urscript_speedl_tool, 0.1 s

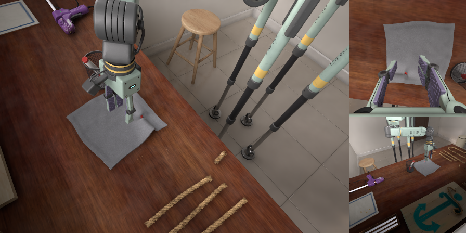R -96 468 311, -7 99 -10, -70 2 71, 50. Camera 1312, 8 84 54, 100 -10 0

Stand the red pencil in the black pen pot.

speedl(in_tool([0.024, -0.055, 0.139, -0.03, -0.29, 0.04]), a=5)
rq_move(149)
